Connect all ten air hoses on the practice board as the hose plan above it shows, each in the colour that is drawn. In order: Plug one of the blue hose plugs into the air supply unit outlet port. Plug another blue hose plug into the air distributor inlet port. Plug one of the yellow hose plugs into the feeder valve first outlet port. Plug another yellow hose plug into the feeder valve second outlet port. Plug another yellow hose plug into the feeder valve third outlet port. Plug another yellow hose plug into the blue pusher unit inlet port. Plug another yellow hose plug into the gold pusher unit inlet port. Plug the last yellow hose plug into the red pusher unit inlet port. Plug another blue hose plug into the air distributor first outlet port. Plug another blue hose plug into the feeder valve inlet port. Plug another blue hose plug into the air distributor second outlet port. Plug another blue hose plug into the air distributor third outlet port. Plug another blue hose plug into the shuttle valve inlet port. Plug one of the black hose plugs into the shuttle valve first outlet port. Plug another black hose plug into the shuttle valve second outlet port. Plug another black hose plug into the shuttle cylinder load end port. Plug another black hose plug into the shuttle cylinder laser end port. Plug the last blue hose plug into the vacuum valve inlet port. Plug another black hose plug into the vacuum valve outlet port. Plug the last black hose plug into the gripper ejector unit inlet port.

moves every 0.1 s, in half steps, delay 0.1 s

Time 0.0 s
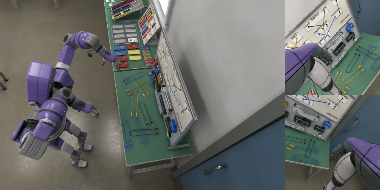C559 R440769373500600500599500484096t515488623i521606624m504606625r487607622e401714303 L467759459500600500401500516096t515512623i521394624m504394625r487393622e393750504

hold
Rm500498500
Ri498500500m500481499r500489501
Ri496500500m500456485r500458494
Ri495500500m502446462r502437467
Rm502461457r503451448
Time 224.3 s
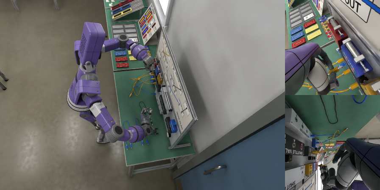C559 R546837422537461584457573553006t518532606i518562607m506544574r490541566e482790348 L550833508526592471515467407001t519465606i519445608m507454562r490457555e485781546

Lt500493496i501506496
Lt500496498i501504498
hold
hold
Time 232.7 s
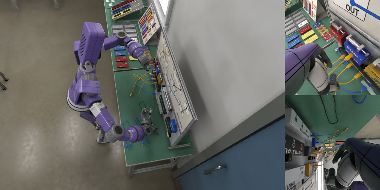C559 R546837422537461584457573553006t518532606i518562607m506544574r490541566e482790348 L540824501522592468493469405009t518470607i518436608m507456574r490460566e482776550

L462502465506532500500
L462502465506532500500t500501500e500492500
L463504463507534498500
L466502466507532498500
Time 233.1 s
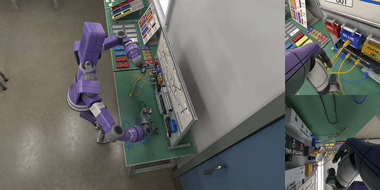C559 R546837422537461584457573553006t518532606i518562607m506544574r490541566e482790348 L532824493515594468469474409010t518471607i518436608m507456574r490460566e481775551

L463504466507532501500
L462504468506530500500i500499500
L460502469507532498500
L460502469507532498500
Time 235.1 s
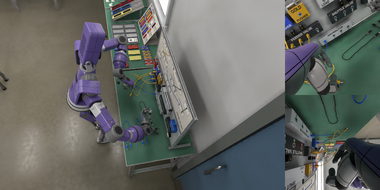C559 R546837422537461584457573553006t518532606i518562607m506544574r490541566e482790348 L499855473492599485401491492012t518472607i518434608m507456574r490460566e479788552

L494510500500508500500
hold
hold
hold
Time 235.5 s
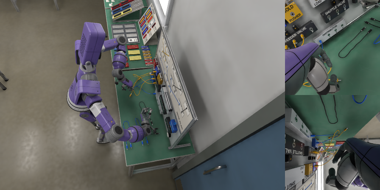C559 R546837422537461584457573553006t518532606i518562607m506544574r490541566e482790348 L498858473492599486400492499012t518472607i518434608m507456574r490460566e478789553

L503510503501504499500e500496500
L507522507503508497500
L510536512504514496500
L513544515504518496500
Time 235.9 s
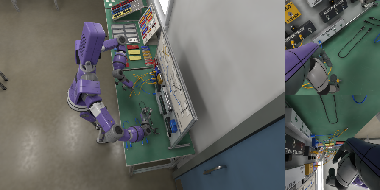C559 R546837422537461584457573553006t518532606i518562607m506544574r490541566e482790348 L499861474493599488400493504012t518472607i518434608m507456574r490460566e478789553

L516546518503518494500
L515548519504520493500e488510510
L511548518504520493500
L512548516504520493500
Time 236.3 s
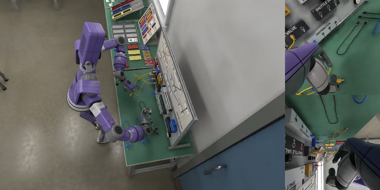C559 R546837422537461584457573553006t518532606i518562607m506544574r490541566e482790348 L502872478496600492402497518012t518472607i518434608m507456574r490460566e475792556

L513548515505520494500
L513548515505520494500
L513546515504518493500e496512499
L512546516503516494500
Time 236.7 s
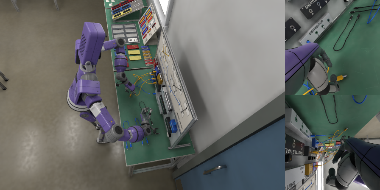C559 R546837422537461584457573553006t518532606i518562607m506544574r490541566e482790348 L506884482500600497406501534012t518472607i518434608m507456574r490460566e473796556

L509550511501512496500
L502552507
L500540503
L501522501500500500500
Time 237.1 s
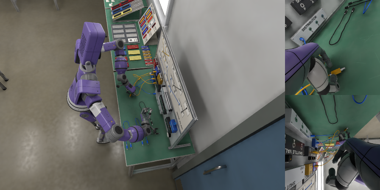C559 R546837422537461584457573553006t518532606i518562607m506544574r490541566e482790348 L507893484501600497408502540012t518472607i518434608m507456574r490460566e472801556

L500510500
hold
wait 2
Lt500495500i500505500
hold
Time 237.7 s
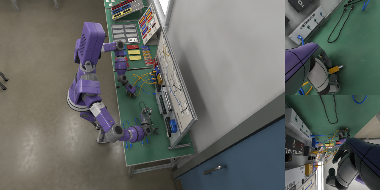C559 R546837422537461584457573553006t518532606i518562607m506544574r490541566e482790348 L507895484501600497408502540012t518472607i518434608m507456574r490460566e471803555

Li500505500
Li501505500
Lt500499500i501505500
Lt500498500i501505500
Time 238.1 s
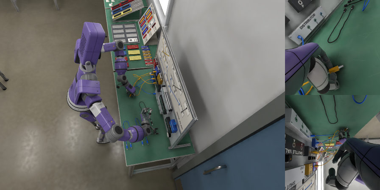C559 R546837422537461584457573553006t518532606i518562607m506544574r490541566e482790348 L507895484501600497408502540004t518467607i518440608m507456574r490460566e471803555

Lt500500499i500501499
Lt500498497i500502497m500500497r500499498
Lr500500497
Lt500496498i500504499m500500497r500500497
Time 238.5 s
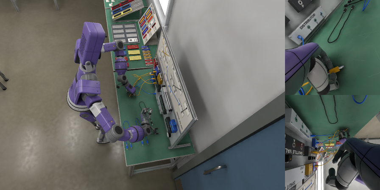C559 R546837422537461584457573553006t518532606i518562607m506544574r490541566e482790348 L507895484501600497408502540003t518467606i518442607m507456572r490459565e471803555

Lt500497499m500500497r500500497
Lm500500497r500500497
Lm500500497r500500497
L500496500t500494498i501506497m500500497r500499497
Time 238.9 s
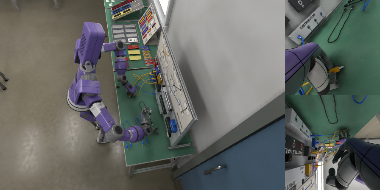C559 R546837422537461584457573553006t518532606i518562607m506544574r490541566e482790348 L507895484501600497408502540002t518466606i518443608m507456569r490459561e471803555

L500488500t501491496i502510495m500500497e506488503
L501482501t501490495i502510494m500500497r500499498
L500482500t501489495i502510495m500500497r500499498
L500482500m500499498
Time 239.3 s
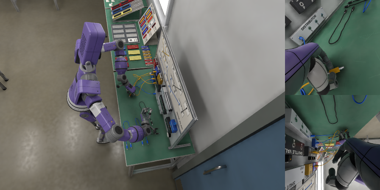C559 R546837422537461584457573553006t518532606i518562607m506544574r490541566e482790348 L507892484501600497408502540001t518466606i519444607m507456565r490458558e472800556

L500480500r500499499
L500484500i502510494
hold
hold
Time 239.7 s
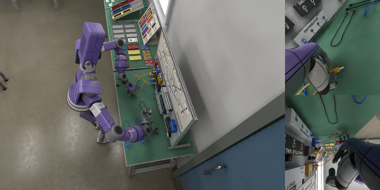C559 R546837422537461584457573553006t518532606i518562607m506544574r490541566e482790348 L507889484501600498408502540001t518465606i519444608m507455563r490457556e472799557

hold
hold
L498490496499494501500
L497480489496486502500
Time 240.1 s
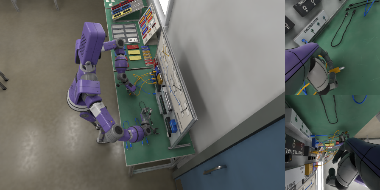C559 R546837422537461584457573553006t518532606i518562607m506544574r490541566e482790348 L507889484501600497408502539001t518465607i520444608m507455563r490457556e472798557

L496470483493478502500t502489494m500500499r500500499e504498496
L495462479493472502500
L495456476493470505500
L492456476493470505500
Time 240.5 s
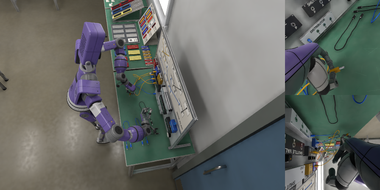C559 R546837422537461584457573553006t518532606i518562607m506544574r490541566e482790348 L506883481501600493403502525000t518465606i520444608m507455563r490457556e473798556

L493458478492470503500
L496460480492470503500e514504485
L501462482493470505500
L505460483495470506500
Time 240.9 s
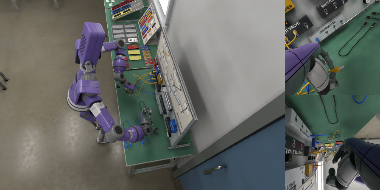C559 R546837422537461584457573553006t518532606i518562607m506544574r490541566e482791348 L505872475500599486400500499000t518465606i520444608m507455562r490457555e476799552

L511460485496470504500
L514458488496470504500e517490478
L517458491495470506500
L518460492495470506500
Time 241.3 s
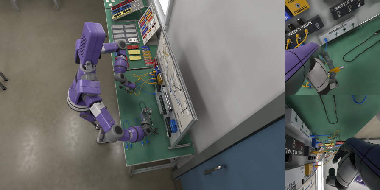C559 R546837422537461584457573553006t518532606i518562607m506544574r490541566e482790348 L507864472500598483402496479000t518465606i520444608m507455562r490457555e478799549

L517462491495468506500
L517456491495468506500
L514456494495470506500e520486478
L511458494495470506500
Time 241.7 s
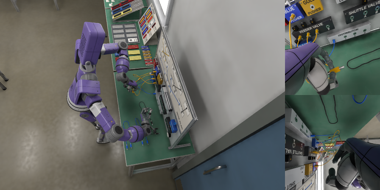C559 R546837422537461584457573553006t518532606i518562607m506544574r490541566e482790348 L510855470500598478410490457000t518465606i520444608m507455562r490457555e482797545

L511458491496470507500
L514460491497472506500
L511470491497478503500
L507482495497486503500
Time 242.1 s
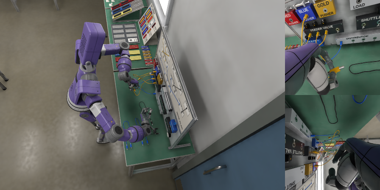C559 R546837422537461584457573553006t518532606i518562607m506544574r490541566e482790348 L513846468501597475423484438000t518465606i520444608m507455562r490457555e486795540

L504492498t503489494
L501498499500498500500
hold
hold
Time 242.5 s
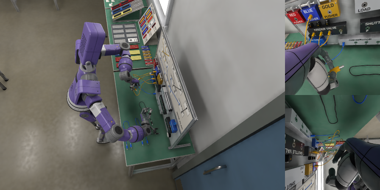C559 R546837422537461584457573553006t518532606i518562607m506544574r490541566e482790348 L514843468501596474428483433000t519465606i520444608m507455562r490457555e487795538

L507498504499494501500
L516494509497486500500e500492503
L523492513496478502500e503480503
L532490516494474503500e506472500
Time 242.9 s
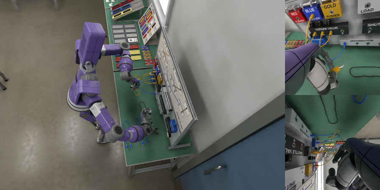C559 R546837422537461584457573553006t518532606i518562607m506544574r490541566e482790348 L516843469503596473431482430000t519465606i520444608m507455562r490457555e487794538

L536488517494472503500
L538486518494470503500
L536484517494470503500
L536484514493470502500
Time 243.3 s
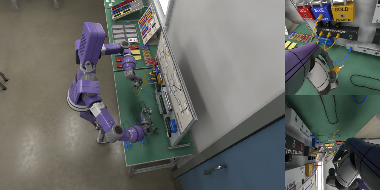C559 R546837422537461584457573553006t518532606i518562607m506544574r490541566e482790348 L524840473507595469450477417000t519465606i520444608m507455562r490457555e488790538

L537484515493468502500
L536488517496470502500e505490491
L536488517496470502500
L539486517493470502500
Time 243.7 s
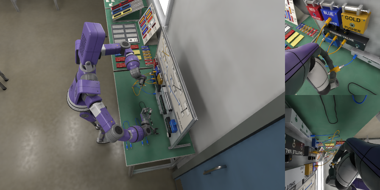C559 R546837422537461584457573553006t518532606i518562607m506544574r490541566e482790348 L531837475512594467468472409000t519465606i520444608m507455562r490457555e488790536

L537488515493470502500
L536490514496472502500
L540490518496470502500
L543492521497470500500
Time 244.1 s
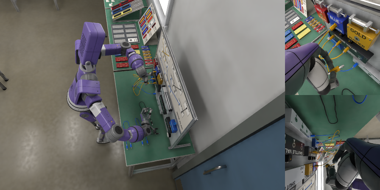C559 R546837422537461584457573553006t518532606i518562607m506544574r490541566e482790348 L541834479519592467493467406000t519465606i520444608m507455562r490457555e490789533

L549496521497470500500
L550498519500470500500
L537500515501478499500t502490495i501511493
L522500509500488497500
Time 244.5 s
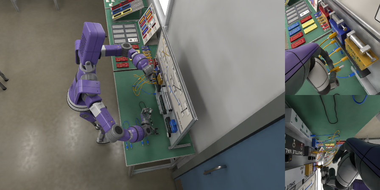C559 R546837422537461584457573553006t518532606i518562607m506544574r490541566e482790348 L552833484525592470514466407000t519465606i520444608m507455562r490457555e492788527

L510500507499494499500
Li502510494
hold
hold
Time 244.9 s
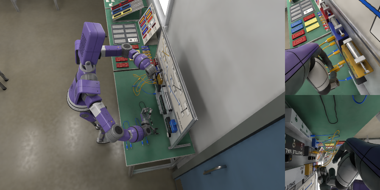C559 R546837422537461584457573553006t518532606i518562607m506544574r490541566e482790348 L554833485527592471517466408000t520465606i519445608m507455562r490457555e492787527

L504498498501502499500
L507498498501506499500
L507496501500506500500
L509496502500506500500
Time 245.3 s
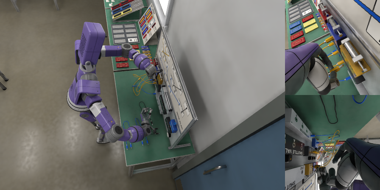C559 R546837422537461584457573553006t518532606i518562607m506544574r490541566e482790348 L555833485526592471515466407000t520465606i519445608m507455562r490457555e492787526

L509496502500508500500
L507498501500508500500
Le502492504
hold
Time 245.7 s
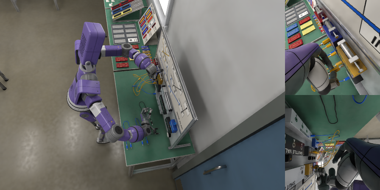C559 R546837422537461584457573553006t518532606i518562607m506544574r490541566e482790348 L556832485525592469510466406000t520465606i519445608m507455562r490457555e493786527

hold
hold
hold
Lt500490495i502510493
hold
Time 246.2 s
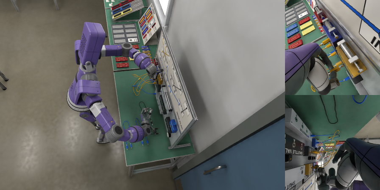C559 R546837422537461584457573553006t518532606i518562607m506544574r490541566e482790348 L556832485525592469510466406000t520465606i519445608m507455562r490457555e493786527

hold
hold
L504500501
L507500501
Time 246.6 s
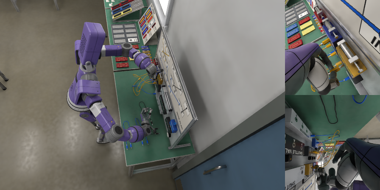C559 R546837422537461584457573553006t518532606i518562607m506544574r490541566e482790348 L556832485525592469510466406000t520465606i519445608m507455562r490457555e493786527

L508500500
L507500501
L507500501
L506500500
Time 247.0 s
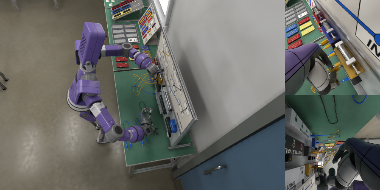C559 R546837422537461584457573553006t518532606i518562607m506544574r490541566e482790348 L558832486525592469510466406000t520465606i519444608m507455562r490457555e493785526

hold
hold
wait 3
L506498503t500484492i504516489m500500501r500500501
L509498502t501478486i505521483
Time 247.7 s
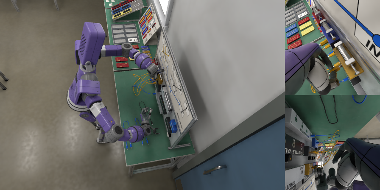C559 R545837422537461584457573553006t518532606i518562607m506544574r490541566e482790348 L558832486525592469510466406000t520465606i519444608m507455562r490457555e493785526

L510498501
L510500501t502477486i506522482
L511500502
L513500504t502477485
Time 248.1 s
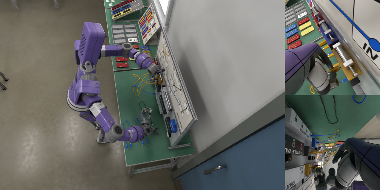C559 R545837422537461584457573553006t518532606i518562607m506544574r490541566e482790348 L559832486525592469510466407000t519464606i519444608m507455563r490457556e493785525

L514500505
L516500504
L516500504
L514500502
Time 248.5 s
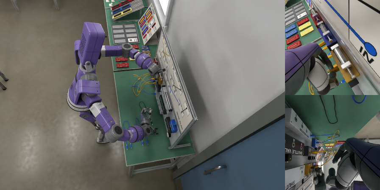C559 R545837422537461584457573553006t518532606i518562607m506544574r490541566e482790348 L560832487525592469510466407000t518464606i519444608m507455563r490457556e494785524

hold
hold
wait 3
L508500500
L506500500
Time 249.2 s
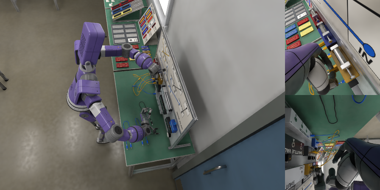C559 R545837422537461584457573553006t518532606i518562607m506544574r490541566e482790348 L560832487525592469510466406000t518464606i519444608m507455563r490457556e494785524

L503500500
L500500500
L497500497
L494500497
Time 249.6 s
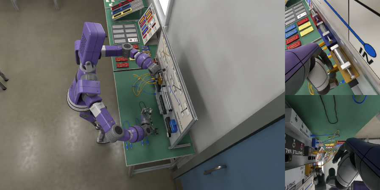C559 R546837422537461584457573553006t518532606i518562607m506544574r490541566e482790348 L560832487525592469510466407000t519464606i519444608m507455563r490457556e494785525

hold
hold
Li506523481m500500499r500500499
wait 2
L497500497
L500500497t501482490i504518487
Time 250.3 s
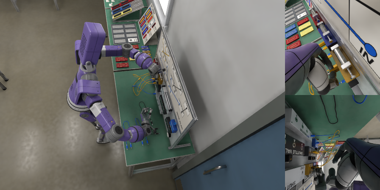C559 R546837422537461584457573553006t518532606i518562607m506544574r490541566e482790348 L560832487525592469510466407000t519464607i519444608m507455562r490457555e493785525

Lt500494497i501507496
Lt500501500i500499500
Lt500502500
Lt500502500i500498500
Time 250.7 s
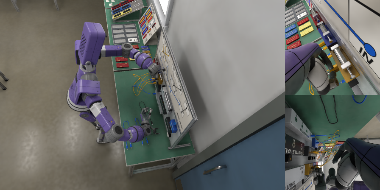C559 R546837422537461584457573553006t518532606i518562607m506544574r490541566e482790348 L560832487525592469510466407000t519465607i518443608m507455562r490457555e494785525

Lt500503500i500498500
Lt500506502i499493500m500501502r500501502
Lt499504500i499493499m500501506r500501505
Lr500503506
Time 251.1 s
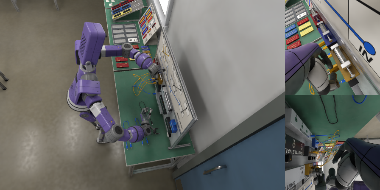C559 R546837422537461584457573553006t518532606i518562607m506544574r490541566e482790348 L560832486525592469510466406008t519470607i518438608m507456564r490458557e494785524

Lt499500499i500499500m499500506r500502506
Lm499500506r500501505
Li500501500m500500505r500500504
Lm500500502
